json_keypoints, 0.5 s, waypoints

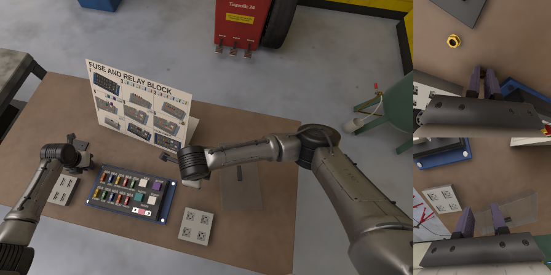R 338 0 1004, 0 0 -100, 91 -41 0, 35. L 494 438 857, 0 0 -100, -5 -100 0, 12. Base. Head -11 69. Camera 215 -11 1661, 36 -7 -93, -20 -98 0
{"right": {"points": [338.3, -0.2, 1123.6, 313.0, 11.0, 1003.7, 363.1, -11.2, 1003.5]}, "left": {"points": [494.3, 438.2, 977.1, 493.5, 421.6, 857.2, 495.0, 453.7, 857.0]}, "base": [0.0, 0.0, 0.000], "head": [-0.197, 1.199]}

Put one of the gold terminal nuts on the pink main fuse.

{"right": {"points": [338.0, -0.4, 1123.6, 313.0, 11.0, 1003.7, 363.0, -11.3, 1003.6]}, "left": {"points": [477.1, 421.7, 1040.5, 477.9, 411.4, 920.6, 476.6, 431.4, 920.5]}, "head": [-0.198, 1.199]}
